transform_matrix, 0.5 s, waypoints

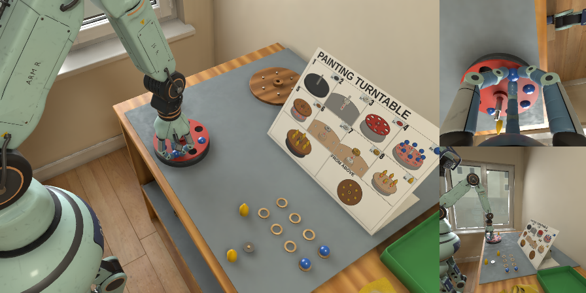R 376 109 58, 0 0 -100, -72 70 0, 18, tips 0 -16 147, 15 9 147, -15 9 146. Base. Camera 152 -520 844, 33 56 -76, 86 -52 -1
matrix: -0.697 -0.718 -0.001 0.376 -0.718 0.697 -0.003 0.109 0.003 -0.002 -1.000 0.058; gripper: 0.018; thumb: 0.000 -0.016 0.147; index: 0.015 0.009 0.147; middle: -0.015 0.009 0.146
base: 0.000 0.000 0.000

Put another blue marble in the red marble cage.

matrix: -0.696 -0.718 -0.001 0.384 -0.718 0.696 -0.004 0.084 0.003 -0.002 -1.000 0.083; gripper: 0.034; thumb: 0.000 -0.025 0.147; index: 0.022 0.013 0.146; middle: -0.022 0.013 0.146
